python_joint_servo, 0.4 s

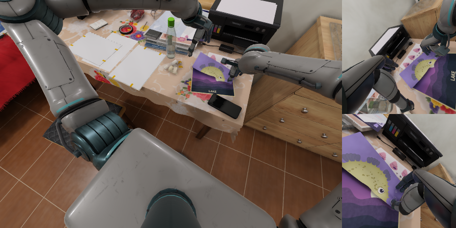R joints 124 9 44 85 -76 -44 81, 637 13 786, 0 1 -100, 99 14 0, 31, tips 15 25 122, 21 71 123, 3 71 123, -13 71 120, -28 73 108. L joints 153 51 37 110 -64 -57 52, 564 191 927, 3 -1 -100, -98 20 -3, 93, tips 15 10 122, 21 -103 119, 4 -105 123, -12 -106 120, -28 -102 98. Torso joints 632. Camera 101 33 1265, 35 23 -91, 55 -84 0
right.servo_j([2.156, 0.163, 0.763, 1.486, -1.335, -0.772, 1.414])
right.gripper.move(0.031)
right.move_thumb(0.015, 0.025, 0.122)
right.move_index(0.021, 0.071, 0.123)
right.move_middle(0.003, 0.071, 0.123)
right.move_ring(-0.013, 0.071, 0.120)
right.move_little(-0.028, 0.073, 0.108)
left.servo_j([2.663, 0.886, 0.650, 1.914, -1.110, -0.988, 0.916])
left.gripper.move(0.093)
left.move_thumb(0.015, 0.010, 0.122)
left.move_index(0.021, -0.103, 0.119)
left.move_middle(0.004, -0.105, 0.123)
left.move_ring(-0.012, -0.106, 0.120)
left.move_little(-0.028, -0.102, 0.098)
torso.move(0.632)

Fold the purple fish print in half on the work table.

right.servo_j([2.218, 0.200, 0.826, 1.476, -1.214, -0.867, 1.331])
right.move_thumb(0.014, 0.025, 0.122)
right.move_index(0.021, 0.070, 0.123)
right.move_middle(0.004, 0.071, 0.123)
left.servo_j([2.662, 0.886, 0.649, 1.915, -1.114, -0.985, 0.917])
left.move_middle(0.004, -0.106, 0.122)
left.move_ring(-0.013, -0.106, 0.119)
left.move_little(-0.028, -0.101, 0.098)
torso.move(0.633)
